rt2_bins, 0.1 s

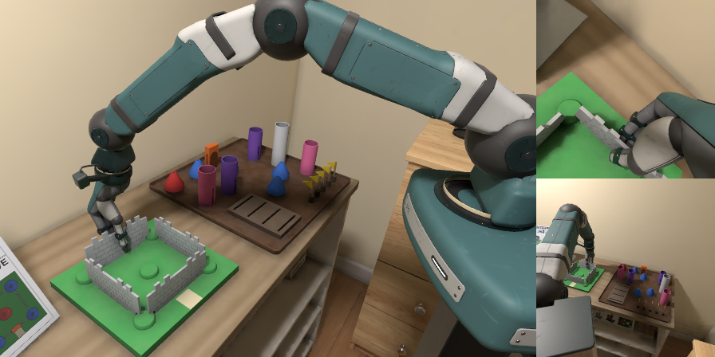R 664 -113 47, -41 31 -86, 73 -45 -51, 3, tips 16 38 124, 22 55 125, 4 56 126. Base. Camera 402 454 557, -4 -86 -51, -100 -1 9

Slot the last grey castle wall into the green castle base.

0 128 128 126 128 128 128 255 128 128 128 128 128 128 128 128 128 128 128 128
